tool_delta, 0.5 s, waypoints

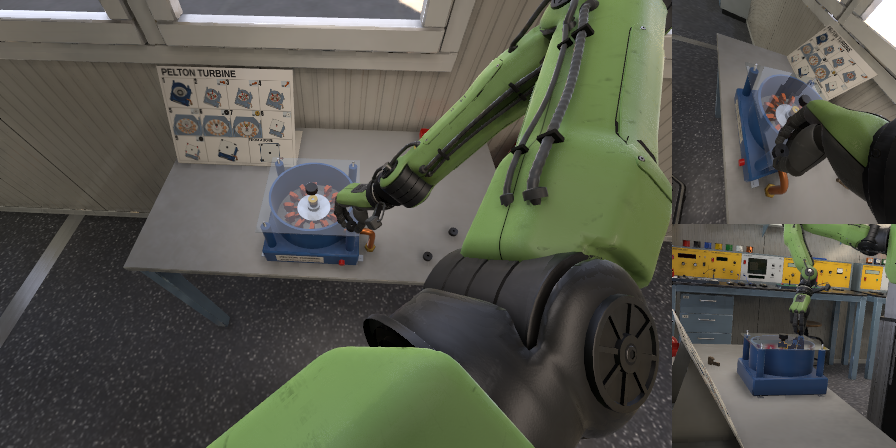R 37 570 364, 3 100 -8, -73 7 68, 17, tips 15 30 125, 25 62 125, 5 61 124, -10 43 56. Base. Head -37 57. Camera 746, 0 84 54, 100 0 0

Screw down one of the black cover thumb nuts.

R502501499498496534485t504522493i498489496m500493497r500500500 B500500500
